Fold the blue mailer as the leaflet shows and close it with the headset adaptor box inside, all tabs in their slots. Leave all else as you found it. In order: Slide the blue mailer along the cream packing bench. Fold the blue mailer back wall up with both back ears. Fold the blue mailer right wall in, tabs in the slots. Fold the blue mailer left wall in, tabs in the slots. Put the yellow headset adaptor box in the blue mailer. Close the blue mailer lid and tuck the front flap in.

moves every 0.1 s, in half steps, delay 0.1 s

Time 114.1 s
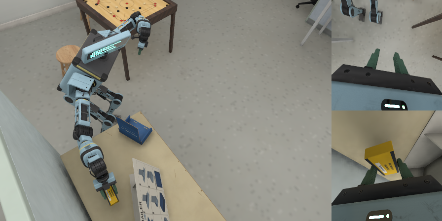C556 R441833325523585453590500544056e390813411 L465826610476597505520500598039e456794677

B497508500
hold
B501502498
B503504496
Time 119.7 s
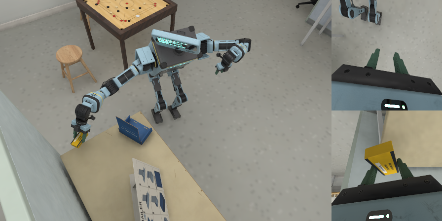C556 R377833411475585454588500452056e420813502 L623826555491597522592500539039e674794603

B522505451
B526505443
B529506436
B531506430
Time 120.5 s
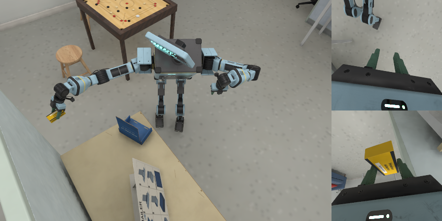C556 R326833459459585466563500423056e401813526 L608826501500597524600500502039e674794530

B536507418
B536507420
B535506423
B533506427
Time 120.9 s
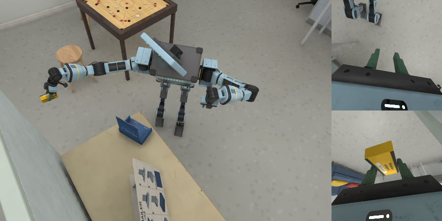C556 R305833498452585477543500410056e393813546 L589826471506597524598500478039e659794483

B530506431
B527505437
B524505444
B521504452
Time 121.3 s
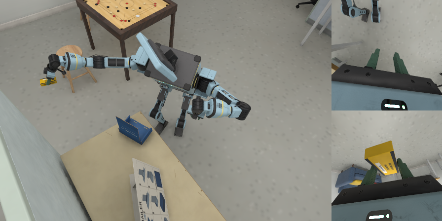C556 R294833534449585487524500403056e390813564 L567826450510597522591500459039e638794447

B517504461
B513503470
B509502480
B505501490
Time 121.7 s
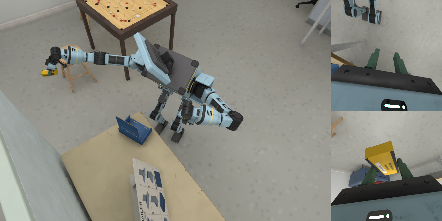C556 R291833554448585493513500401056e391813574 L554826441513597521586500449039e622794428

hold
hold
hold
hold
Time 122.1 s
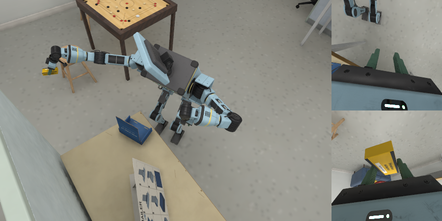C556 R291833556448585493512500401056e391813575 L552826440513597520586500448039e619794426

hold
R517498489500492500490 L494500499501500502500
R536496475500482500500 L486500497502500506503
R553496464500474500500 L481502496503498508500
R565496456499468498500 L478502495504498510494
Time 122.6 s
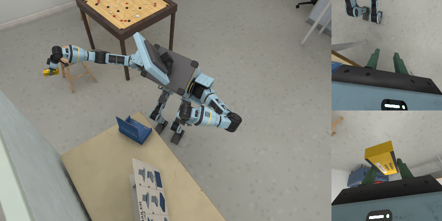C556 R295833553448585491518500402056e392815580 L551826440511597521586502448041e619794425

R569496452499464498500 L475502494502500511500
R569494449499464498500 L475502494502500511491
R569494449499464498500 L477502493502498511500
R569494449499464498500 L476502492504498510500
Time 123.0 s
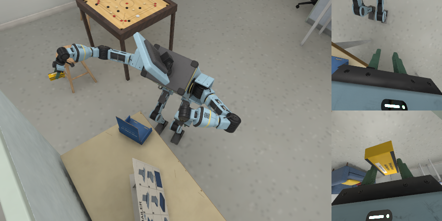C556 R309832543452585478542501409056e396813594 L546826439504597523586509449033e618795424

R570494451500464500500 L477502493504498510500
R572496452500464500500e523446535 L475502494502498511497
R573498454499464498500 L475500494502498511507
R570498453499466498500 L474500493502498511500
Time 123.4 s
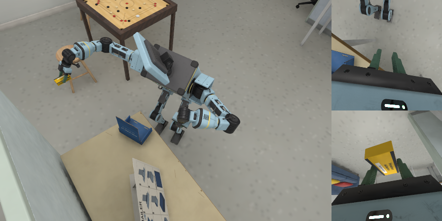C556 R324831532459585467564501423056e400802603 L541826437496597525586516451030e616796424

R569498452499466498500 L474500493502500511500
R570498451499464498500 L475500494504500510496
R570496451498464501500 L475502494504498510500
R569496452500464500500 L475502494502498511495e497498499
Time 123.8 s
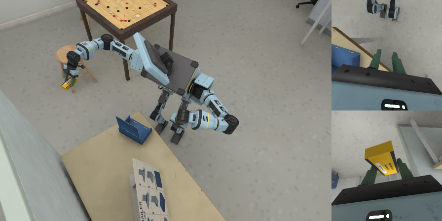C556 R339831522469585457581500442056e402798605 L535826436489596527584523452030e615797423

R568496454499466498500 L477502493502498511500
R569496456499466498500 L477500493502498511500
R572494457500466500500 L475502494504498510500
R573494454500464500500 L475500494504500510497
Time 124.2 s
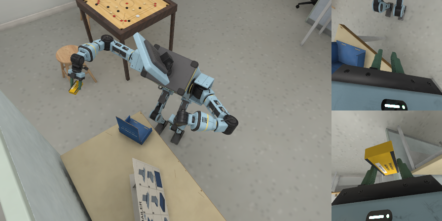C556 R353830512481585450593500464056e401800605 L530827435481594529583531453025e614798422

R570496453500464500500 L475500494503500512500
R569496456499466498500 L475500494502498511500
R569494456499466498500e481546462 L475502494502498511500
R569494456500466500500 L475502494504498510496
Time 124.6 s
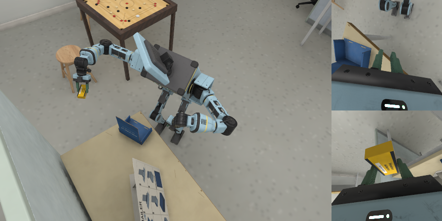C556 R369829502495585447599500490056e398808599 L524827433474592531581538455022e612799422

R569496456500466500500 L477502493504498510500
R571498455500466500500 L477502491502498511500
R571496455500466500500 L476500492502500511500
R572494457500466500500 L475502494502500511497
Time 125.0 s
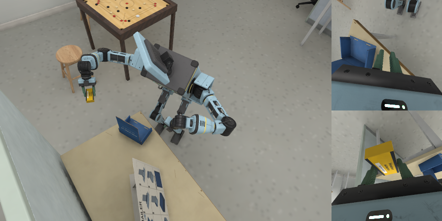C556 R384828493508585448599500515056e394819588 L519827432467589532578545457018e611800421

R570496458500464500500e488524436 L475502494504498510500
R570496458500464500500 L476500492505498511500
R570494458499466498500 L477500493503498512500
R571494455499466498500 L475498494502498511496
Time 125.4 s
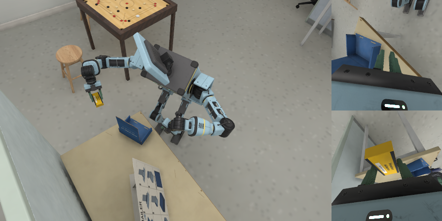C556 R399828484521585452591500541056e391825573 L514828430460585535575552458015e609802420

R570496458500466500500 L475500494502498511500
R570496458500466500500 L474500493502498511500e494500499
R570496458500466500500 L475502494504498510500
R570498458499466498500 L475500494504500510500
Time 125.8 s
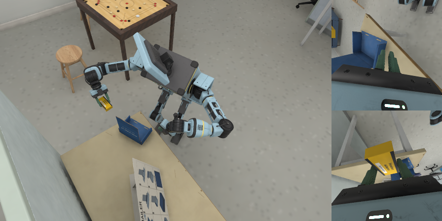C556 R415826474533585459578500563056e392828557 L508827429453581535571558460011e608804419

R569500459499466498500e508496431 L475502494504500510500
R569498456500470500500 L475498494502498511497
R572500452500482500500e515492434 L477500493502498511500
R576504447 L476498492502498511500
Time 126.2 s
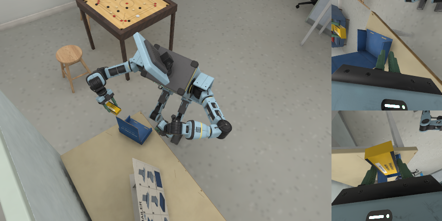C556 R430826465542585468560500580056e394827542 L503828428448577537567564462006e606806418

R576508445 L477500493504498510500
R576510445 L477500493502498511500
R578508443 L477502493502498511500
R580508442 L477500493502498511494
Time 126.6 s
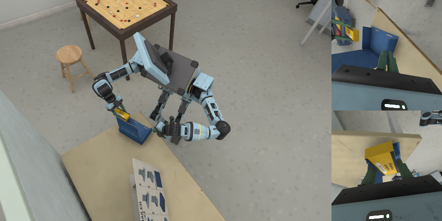C556 R446828454543585470558500581056e399827528 L498827426441572538562570464005e604808418

R578510443 L476500492504500510500
R574512448 L476500492504500510500e492504498
R560514457 L481500496504498510500
R543512470 L488498496502498506500
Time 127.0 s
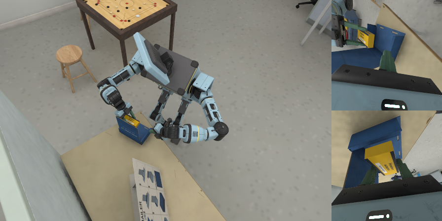C556 R463830442543585470558500581056e408827514 L493828425436566539557575466000e601809417

R522508486
L497498499
R500500500
hold
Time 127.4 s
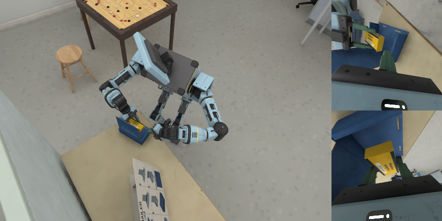C556 R469832437543585469558500581056e412828510 L491827424434564539556577467000e601810417

R500502500 L500502500
R498508501 L497504502
R498516501 L493508504
R498524501 L490510506
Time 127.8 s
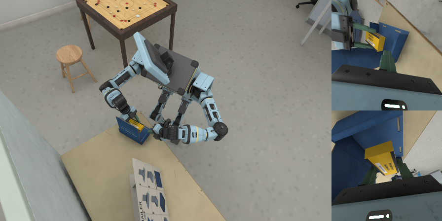C556 R469833438543585469558500581056e411828510 L491828424434564539556577467000e601810417

R497528499 L490512506
R497532499 L488514508
R497532499 L488514508
R497530499 L488514508
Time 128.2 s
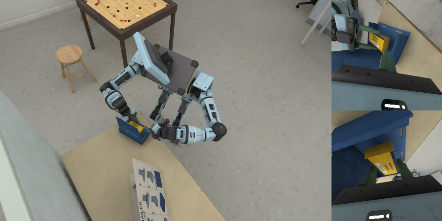C556 R468840437543585469558500581056e411832512 L488831426434564539556576467000e599811417

R500528500 L487512506
R500522500 L489510505
R500516500 L493508504
R500508500 L497504502
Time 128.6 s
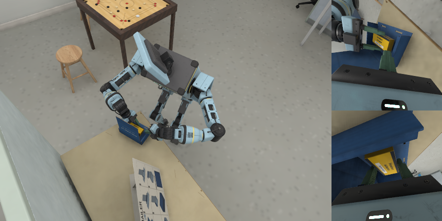C556 R468845437543585469558500581056e411835513 L486833427434564539556576467000e597812416

hold
R500500500
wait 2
R500502500
R498504501
R498506501
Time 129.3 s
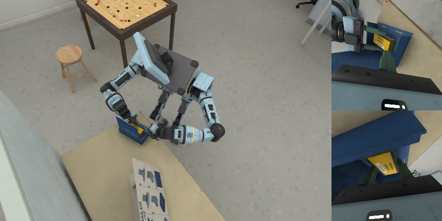C556 R468846437543585469558500581056e411836514 L485833427434564539556576467000e597812416

R500506500
R500508500
R500508500
R500506500
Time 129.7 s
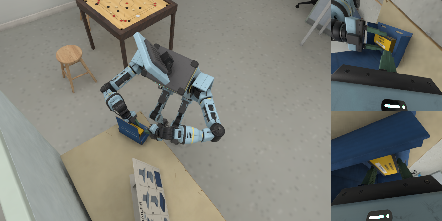C556 R468847437543585469558500581056e411837514 L485833427434564539556576467000e597812416

R500506500
R500500500
hold
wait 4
R500500500500500500514
